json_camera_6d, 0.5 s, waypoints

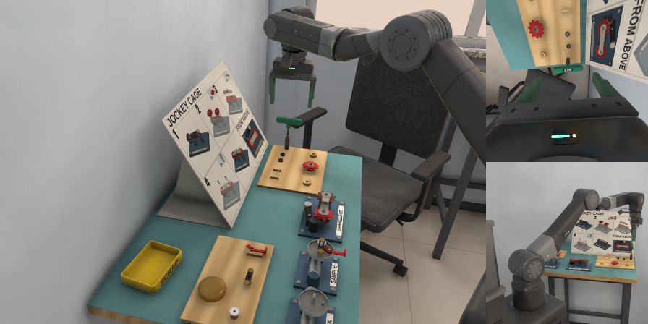R 140 -177 1167, 0 85 52, -97 -13 22, 100. Base. Camera 635, 1 -85 -53
{"arm": {"position": [0.140, -0.177, 1.167], "rotation": [-0.258, 0.506, -0.823, -0.966, -0.134, 0.221], "gripper": 0.100}, "base": [0.000, 0.000, 0.000]}

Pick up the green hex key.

{"arm": {"position": [0.136, -0.178, 1.174], "rotation": [-0.254, 0.508, -0.823, -0.967, -0.134, 0.216], "gripper": 0.100}, "base": [0.000, 0.000, 0.000]}
